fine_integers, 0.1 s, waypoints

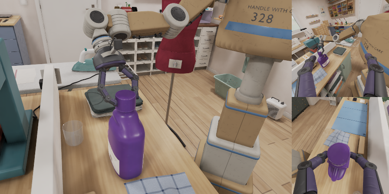R 578 -384 242, 37 60 -71, 86 -52 0, 50, tips 0 -38 146, 0 29 146. L 299 115 564, -11 -95 -29, -98 16 -14, 126, tips 0 75 146, 0 -74 147. Camera 991 -159 519, -81 -31 -50, -39 92 6
57769,-38398,24171,-22640,-12790,-9382,4988,0,-3765,14556,0,2883,14604,29916,11498,56354,12250,-16074,10712,12610,0,7458,14601,0,-7410,14652

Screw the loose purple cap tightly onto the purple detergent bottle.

57629,-38260,23528,-24497,-10264,-10115,3543,0,-1265,13967,0,-441,13314,30021,11391,56348,12255,-16084,10704,12610,0,7458,14601,0,-7410,14652
